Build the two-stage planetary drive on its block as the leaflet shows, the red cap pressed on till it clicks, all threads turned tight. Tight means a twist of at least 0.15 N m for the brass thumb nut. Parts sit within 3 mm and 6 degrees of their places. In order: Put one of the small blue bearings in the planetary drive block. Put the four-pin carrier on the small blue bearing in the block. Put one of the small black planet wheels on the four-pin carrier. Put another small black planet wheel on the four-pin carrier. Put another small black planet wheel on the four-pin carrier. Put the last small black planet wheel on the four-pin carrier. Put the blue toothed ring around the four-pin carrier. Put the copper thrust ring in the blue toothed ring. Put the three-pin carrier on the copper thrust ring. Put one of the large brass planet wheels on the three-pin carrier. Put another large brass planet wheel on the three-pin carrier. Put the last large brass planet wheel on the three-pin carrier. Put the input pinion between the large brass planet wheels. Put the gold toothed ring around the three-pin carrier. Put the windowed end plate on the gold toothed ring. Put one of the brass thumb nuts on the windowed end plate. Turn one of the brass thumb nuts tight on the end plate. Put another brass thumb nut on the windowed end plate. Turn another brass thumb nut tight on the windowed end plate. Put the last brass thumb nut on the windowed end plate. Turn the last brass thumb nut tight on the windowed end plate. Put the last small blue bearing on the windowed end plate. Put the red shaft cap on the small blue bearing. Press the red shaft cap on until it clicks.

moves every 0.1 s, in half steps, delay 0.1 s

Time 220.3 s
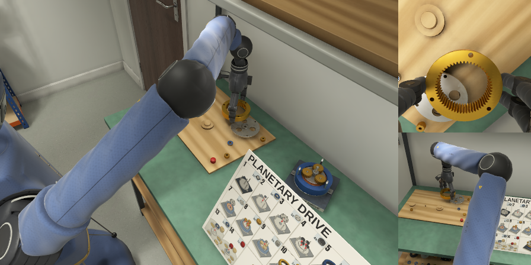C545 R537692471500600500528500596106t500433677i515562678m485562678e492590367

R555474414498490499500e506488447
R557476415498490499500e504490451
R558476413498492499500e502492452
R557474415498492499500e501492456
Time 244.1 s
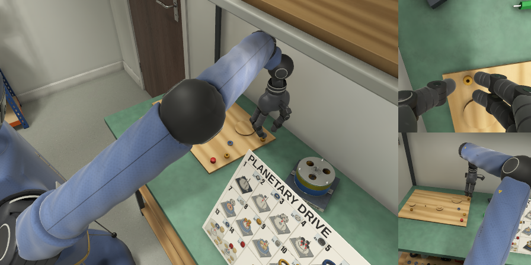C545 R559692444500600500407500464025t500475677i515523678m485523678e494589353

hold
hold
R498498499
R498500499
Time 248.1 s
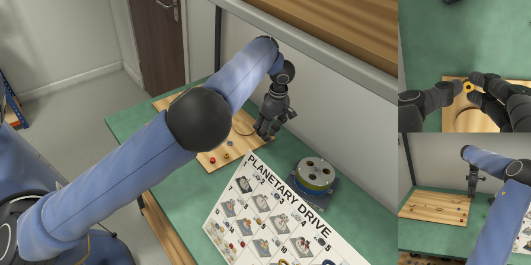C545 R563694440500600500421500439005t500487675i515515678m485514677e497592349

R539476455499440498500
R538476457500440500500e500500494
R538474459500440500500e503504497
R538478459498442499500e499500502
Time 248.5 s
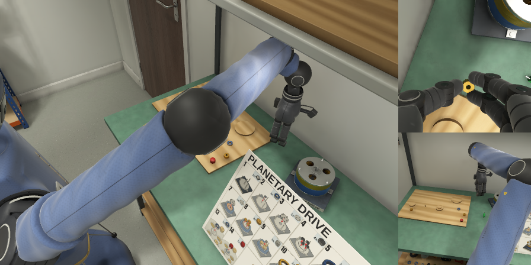C545 R572690430499600500454500411005t500487675i515515678m485514677e497591346

R540476458499440498500e499500502
R538474459499440498500e504504501
R538476457498440499500e501504504
R538476457498440499500e503504509
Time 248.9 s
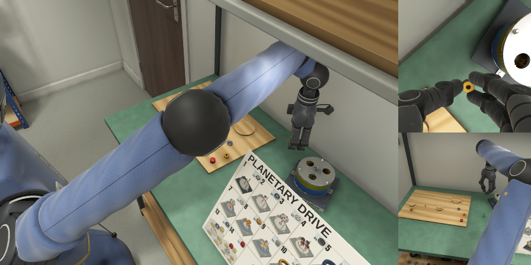C545 R581686421500600500496500400005t500487675i515515678m485514677e496590346

R538476457500440500500e511514505
R538474457500442500500e518522503
R538476457498442499500e519526506
R537476461498440499500e519526512
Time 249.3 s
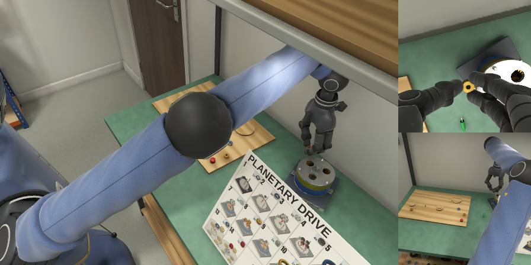C545 R589681412500600500538500407005t500487675i515515678m485514677e498592345

R534478462498444499500e519526514
R526482470498456499500e516524515
R517488480498472499500e512520514
R507492492498486499500e507516512
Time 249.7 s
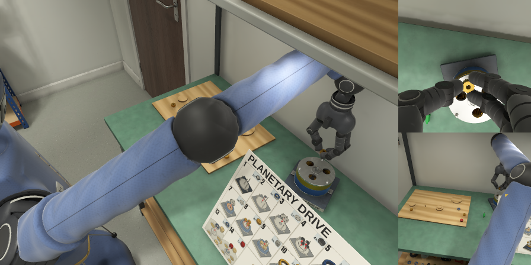C545 R596678406500600500565500424005t500487675i515515678m485514677e500595346

hold
hold
hold
R498504499500500500500
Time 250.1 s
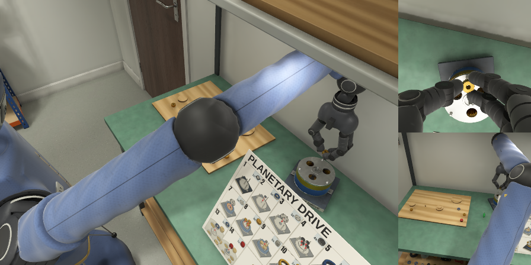C545 R596678405500600500567500425005t500487675i515515678m485514677e500595347

R499512502
R498514501
R498512501
R496506499e504506501
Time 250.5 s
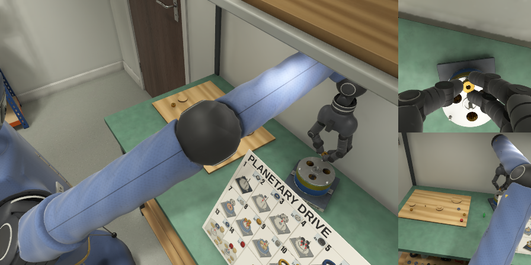C545 R596681406500600500567500426005t500487675i515515678m485514677e501597346

hold
hold
hold
R498500501
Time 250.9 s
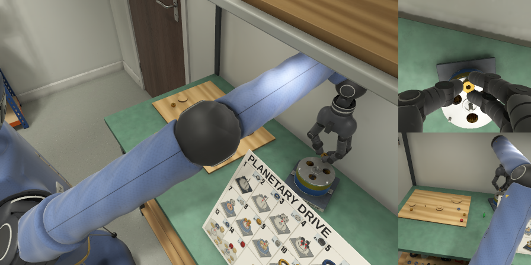C545 R596681406500600500567500426005t500487675i515515678m485514677e501596345

R496504501
R496508501
R496506501
hold
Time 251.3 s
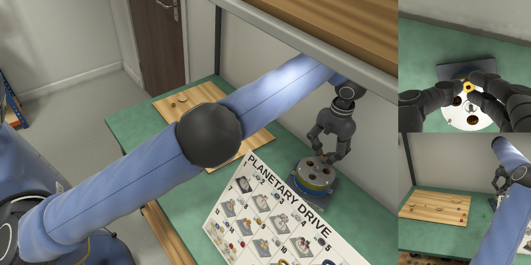C545 R596683406500600500567500425005t500487675i515515678m485514677e502597344

R496498501
R496498501
hold
R498498501500508500500
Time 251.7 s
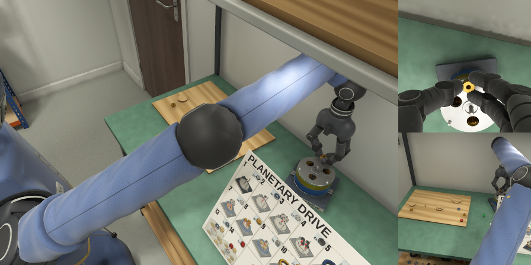C545 R596684406500600500567500425005t500487675i515515678m485515677e502597344

R499498502500544500500
R501500504500584500500
R501500502500602500500e519528506
R502500501500602500500e508518507
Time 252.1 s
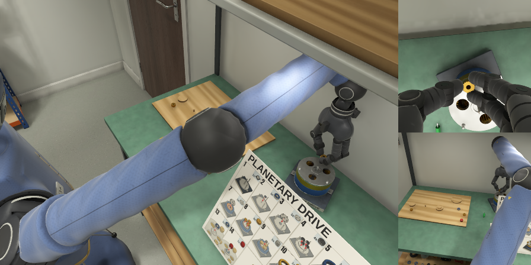C545 R597684406500600500523500403005t500487676i515515677m485514677e504600344

R502496501501602498500e505510510
R502498501501602498500e505510510
R501498498500600500500e505510510
R501498498502600501500e505510510
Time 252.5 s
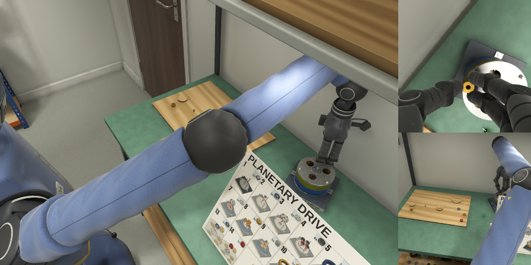C545 R598684406500600500452500412005t500487676i515514677m485514677e504601345

R501498496500600500500e504512507
R499496496501600498500e506510506
R499498496501602498500e506506502
R499498496500600500500e503508505
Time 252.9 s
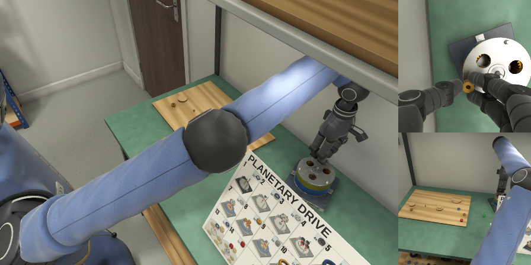C545 R598684405500600500406500467005t500487676i515514677m485514677e504601344

R497498495500598500500e507510504
R497498495500596500500e506510500
R497498495501596498500e504508499
R495498496501596498500e504506499
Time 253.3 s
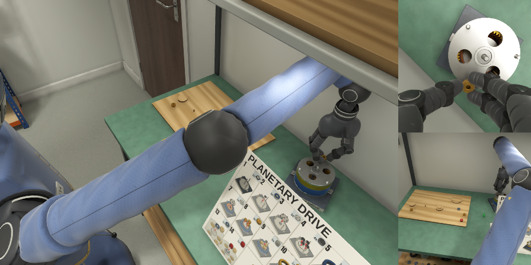C545 R598684404500600500407500536005t500487676i515514677m485514677e505601344

R495496496500596500500e504510499
R495498496500598500500e504506501
R493498496500598500500e504506499
R492496498501596498500e504504499
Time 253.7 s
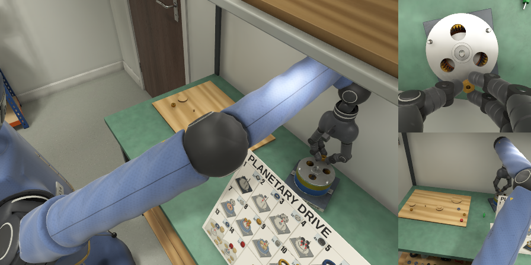C545 R597684403500600500453500588005t500487676i515514677m485515677e504600342

R492498498500596500500e504506499
R492498500500596500500e504506501
R494498500500596500500e505508504
R493496502500596500500e503508503
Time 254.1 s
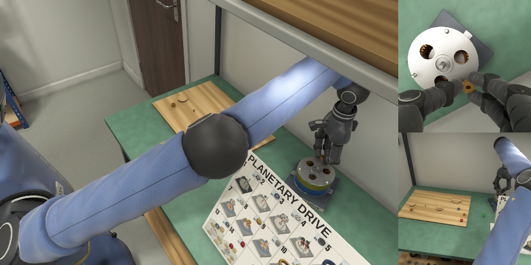C545 R597684403500600500520500598005t500487676i515514677m485515678e504600341

R493498502500596500500e505508506
R493498502500598500500e505506506
R493498502500598500500e504508507
R495498503500596500500e504508507
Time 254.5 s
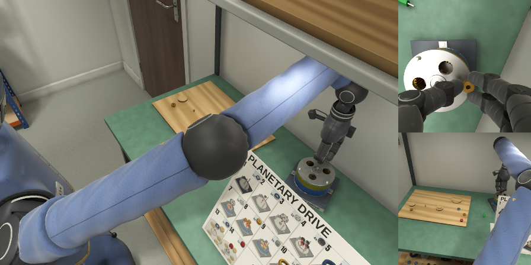C545 R596684404500600500579500561005t500487676i515514677m485515678e504600340

R494498505500596500500e505508510
R494498505500596500500e505508510
R496498505500598500500e505508512
R496496505500600500500e505508512
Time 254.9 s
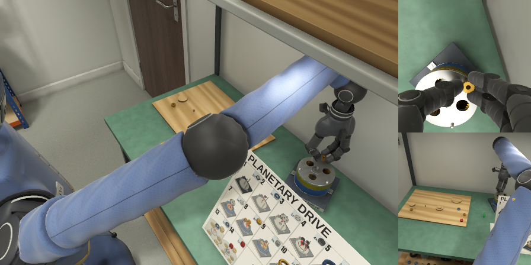C545 R596684405500600500600500496005t500487676i515514677m485515678e504600341

R497498503500588500500e505510512
R498498501500552500500
hold
hold
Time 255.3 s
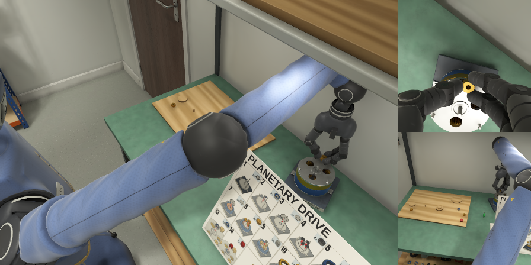C545 R596684405500600500590500456005t500487676i515514677m485515677e504600342

Ri500493498
Rt500505498i500497499m500496499
Rt500499500i500501500m500501500
Rt500498500i500502500m500502500
Rt500497500i500503500m500503500
Rt500497500i500504500m500504500
Rt500490500i500508500m500509500
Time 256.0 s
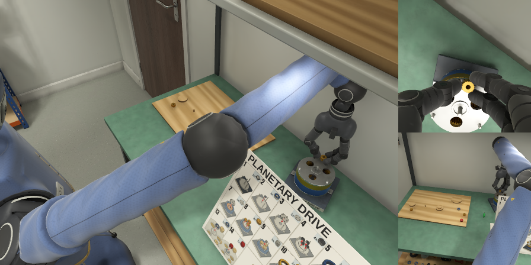C545 R596684405500600500590500456012t500483676i515518678m485518678e504600341

Ri500509500m500507500
Ri500506500
Ri500502500
hold
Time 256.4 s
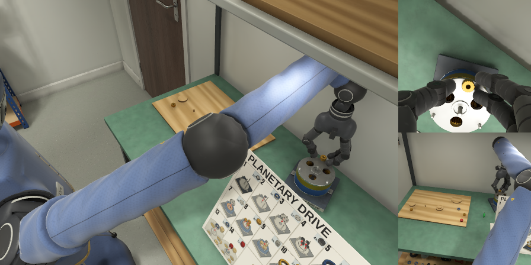C545 R596684405500600500590500456028t500475676i515525678m485524678e504600341

R496496499500470500500
R494496498500428500500e491488510
R495496496500404500500
R495496494498400499500
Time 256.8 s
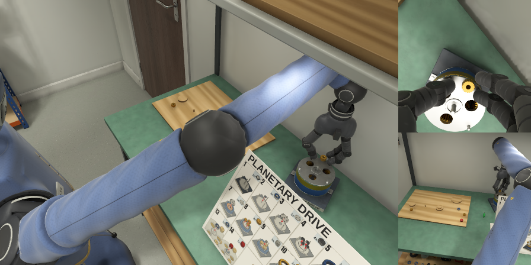C545 R595684405499600500600501497028t500474676i515525678m485524678e502597342

R500496494501402498500
R502494494500404500500
R504494495500406500500
R505494497498408499500
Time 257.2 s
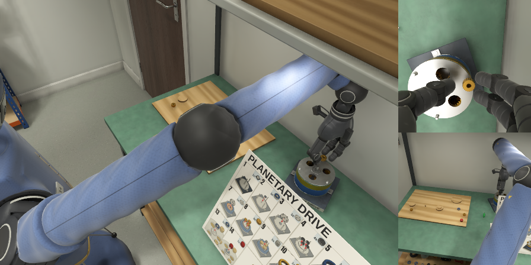C545 R596684403500600500578500563028t500474676i515525678m485524678e501596343

R506492500498408499500
R506490502500406500500
R505492504500406500500
R505492504500406500500
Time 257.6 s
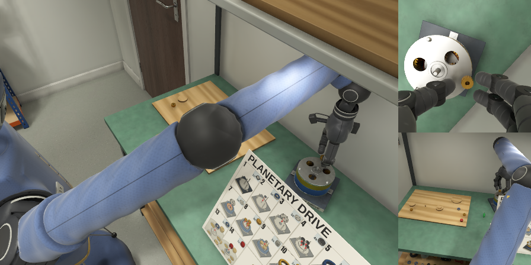C545 R598683403500600500522500598028t500474676i515525678m485524678e502597344

R502492507498406499500
R500494508498406499500
R498496508500404500500
R496498505500400500500
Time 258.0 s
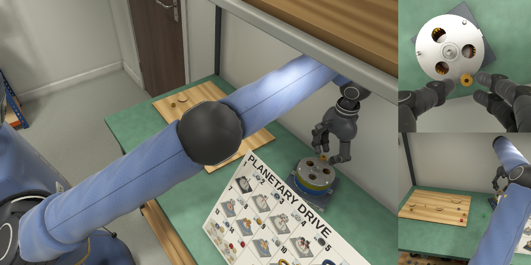C545 R599682405500600500454500589028t500474676i515525678m485524678e502598347

R494498505500398500500
R494498506498400499500
R494496506498400499500
R492496506500398500500
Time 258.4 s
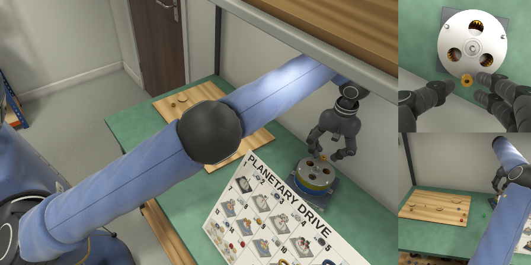C545 R598682406500600500406500535028t500474676i515525678m485524678e502598348

R491496503500398500500
R491496502500400500500
R491496502500400500500
R489498501500398500500
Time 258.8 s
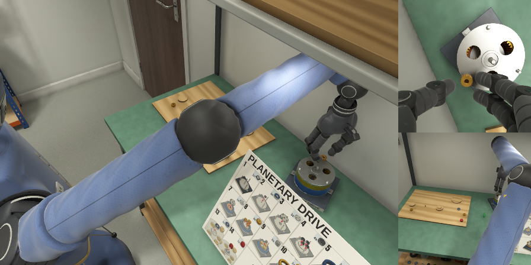C545 R597682406500600500407500463028t500474676i515525678m485524678e501597347

R490498499500398500500
R490496497500398500500
R492496498500400500500
R493496496500400500500
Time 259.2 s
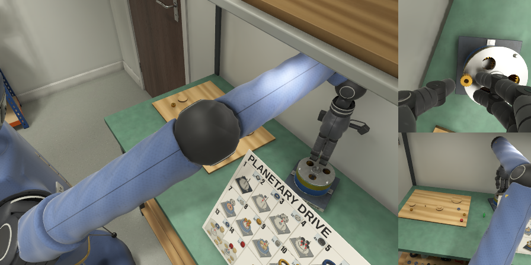C545 R596682406500600500456500410028t500474676i515525678m485524678e500595345

R493496496498400499500
R494496494498400499500
R495498496500402500500
R497498495500404500500
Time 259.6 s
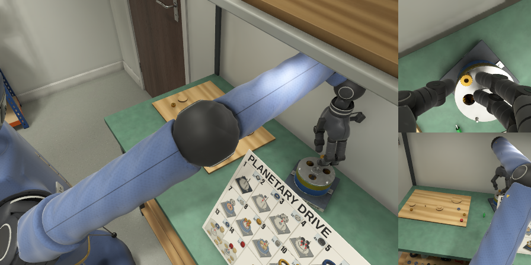C545 R595682405500600500527500404028t500474676i515525678m485524678e500595343

R498496493500404500500
R497496495500428500500
R496496499500466500500
hold
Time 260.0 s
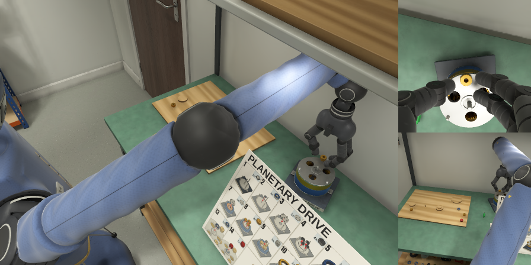C545 R595683404500600500570500428028t500474676i515525678m485524678e500595342

hold
R498496501500500500500i500497500
Rt500508499i500491497
hold
Rt500509498i500491497
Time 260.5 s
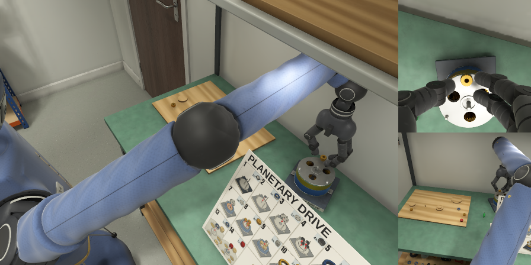C545 R595682404500600500570500429022t500478676i515520676m485524678e500595343

Rt500509498i500492497
Rt500509498i500492497
Rt500508498i500492496
R496498501t500508498i500492496
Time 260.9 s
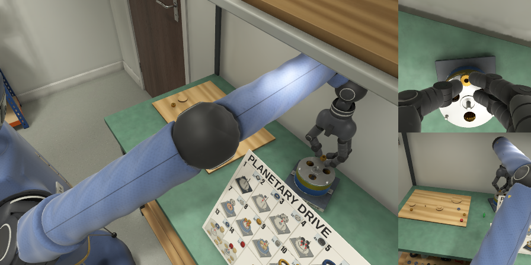C545 R595682404500600500570500428008t500489673i515515674m485524678e500595343

Rt500507499
Ri500492497
Rt500506500
hold
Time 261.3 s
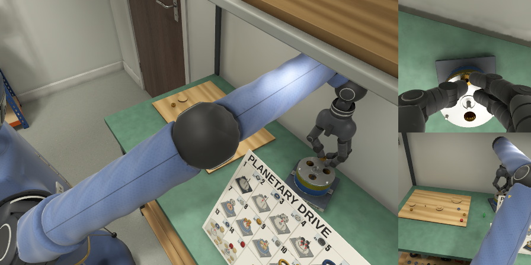C545 R595682404500600500570500428003t500494673i515516675m485524678e500595343

Rt500507499
R498500499500506500500t500509497
R498500501500542500500
R498502506500582500500
R498502506498600499500
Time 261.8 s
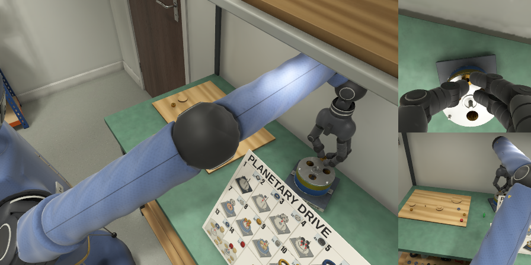C545 R595682405500600501555501416002t500496674i515516675m485524678e502597342

R501502504498602499500e515524507
R501502504500600500500e509514511
R501502502501602498500t500507497e507510511
R501502502500602500500e507512512
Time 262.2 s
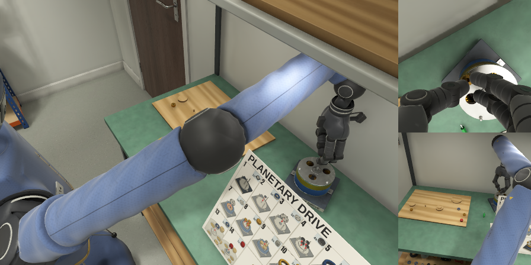C545 R595682406500600500486500401002t500496674i515517675m485524678e503599343

R502502501500604500500e506510514
R502502501500604500500e505510516
R502502499500604500500e508512515
R502502499500602500500e508512515
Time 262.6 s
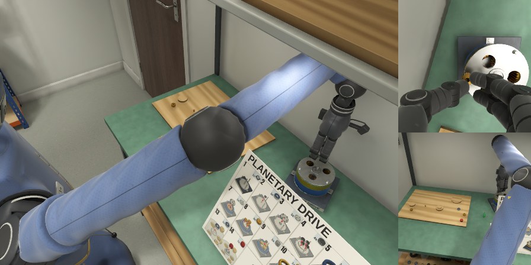C545 R597682407500600501423500437002t500496674i515516675m485524678e503599345

R503502497498602499500e507512517
R501502496498604499500e507512517
R501502496500604500500e506510514
R502502494500604500500e507512511
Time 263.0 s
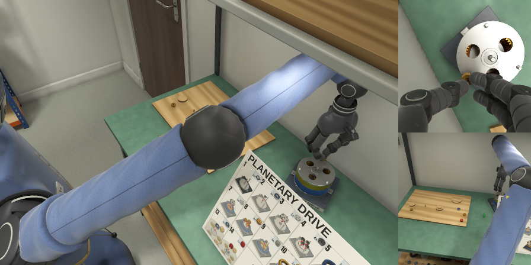C545 R598682406500600500400500505002t500496674i515516675m485524678e503599346

R500502494500604500500e507512511
R498502493500602500500e508512507
R498502493500602500500e506512506
R496502493502602501500e509508505
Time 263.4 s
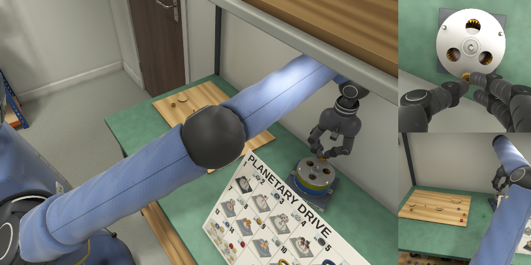C545 R599682405501600500429500571002t500496674i515516675m485524678e504600346

R495502494502600501500e506508502
R494502494500600500500e506508502
R493502496500600500500e506510500
R493502496500598500500e507510498
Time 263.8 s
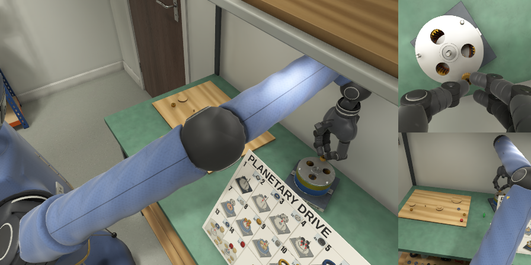C545 R599682404500600500494500600002t500496674i515516675m485524678e503600345

R493502496502598501500e507508498
R492502498502598501500e506508495
R492502498502598501500e506508495
R492502500500598500500e506508495
